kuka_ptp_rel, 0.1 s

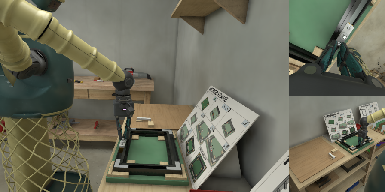R joints 137 52 25 119 -76 -57 -64, 628 -352 932, 0 0 -100, -94 -35 0, 14. Torso joints 653. Camera 814 -1078 1294, -13 96 -25, 99 14 3

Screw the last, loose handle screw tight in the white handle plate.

PTP_REL {A1 -0.07, A2 1.03, A3 0.54, A4 0.31, A5 -0.70, A6 -0.85, A7 -10.54}
